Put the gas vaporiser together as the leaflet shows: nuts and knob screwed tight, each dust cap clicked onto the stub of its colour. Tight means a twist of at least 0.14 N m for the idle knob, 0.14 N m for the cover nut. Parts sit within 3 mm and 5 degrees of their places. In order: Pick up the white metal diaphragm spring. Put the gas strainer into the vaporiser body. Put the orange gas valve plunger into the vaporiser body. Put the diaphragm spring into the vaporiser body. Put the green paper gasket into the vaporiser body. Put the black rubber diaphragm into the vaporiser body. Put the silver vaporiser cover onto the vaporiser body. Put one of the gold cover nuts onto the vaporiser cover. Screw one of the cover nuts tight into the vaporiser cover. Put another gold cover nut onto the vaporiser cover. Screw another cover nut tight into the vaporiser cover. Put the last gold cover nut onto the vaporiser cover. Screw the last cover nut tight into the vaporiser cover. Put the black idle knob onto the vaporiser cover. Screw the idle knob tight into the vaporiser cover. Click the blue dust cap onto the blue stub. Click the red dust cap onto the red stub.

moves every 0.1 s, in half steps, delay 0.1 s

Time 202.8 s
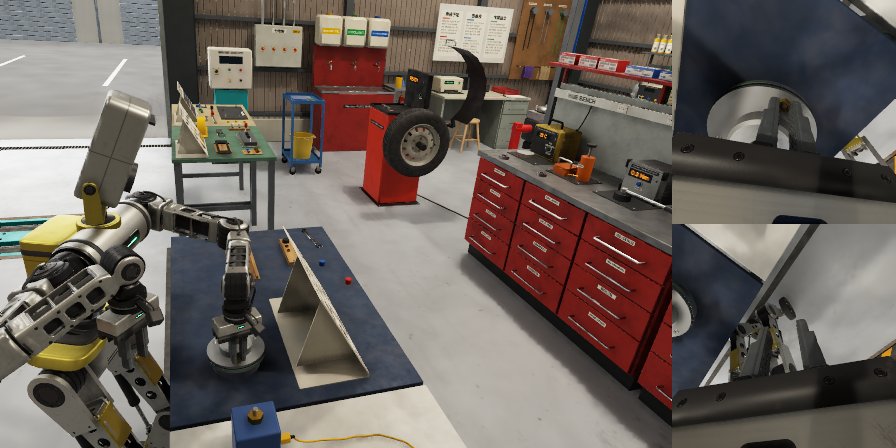C524 R409665440500600500461500408029e361640396 L450705491500600500411500455012e434652562

L500502500502594499500e500492500
L498502501500592500514
L498502501500562500506
hold
L500500500500474500500
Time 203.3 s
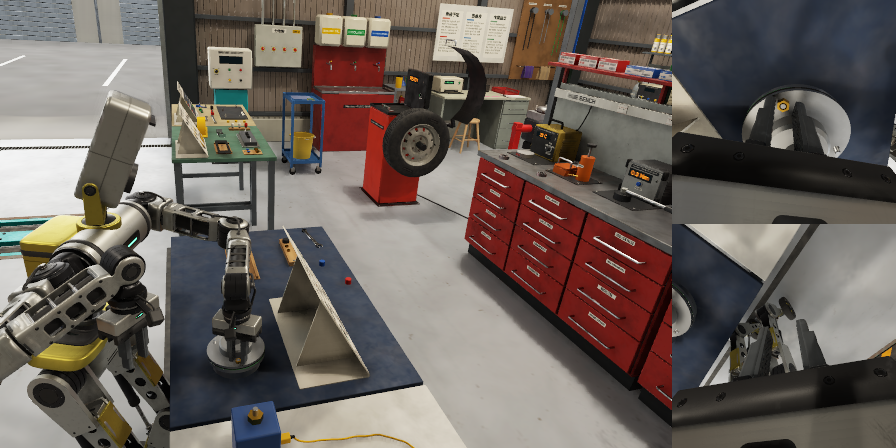C524 R410665440500600500461500408029e361641396 L450706491501600500403501524018e435651562

L499500498500432500500
L500500500500410500500e500498500
L498500501500406500500
L500498500500406500500
L500500500500408500500
